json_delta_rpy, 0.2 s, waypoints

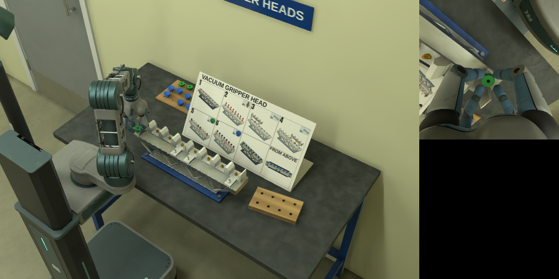R 334 0 150, 0 0 -100, 10 100 0, 33, tips 0 -26 158, 25 0 157, 0 26 157, -27 0 157. Base. Camera -648 -1170 1579, 55 44 -71, 60 -80 -3

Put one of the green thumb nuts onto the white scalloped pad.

{"arm": {"position": {"x": 0.8, "y": 0.7, "z": 6.5}, "rotation": {"roll": 0.1, "pitch": 0.0, "yaw": 0.1}, "grip": 0.23, "thumb": {"thumb_x": 0.0, "thumb_y": -2.4, "thumb_z": -1.0}, "index": {"index_x": 2.8, "index_y": 0.0, "index_z": 0.0}, "middle": {"middle_x": 0.0, "middle_y": 1.4, "middle_z": 0.0}, "ring": {"ring_x": -0.9, "ring_y": 0.0, "ring_z": -0.1}}, "base": {"forward": 0.2, "left": 0.0, "turn_left": 0.0}}
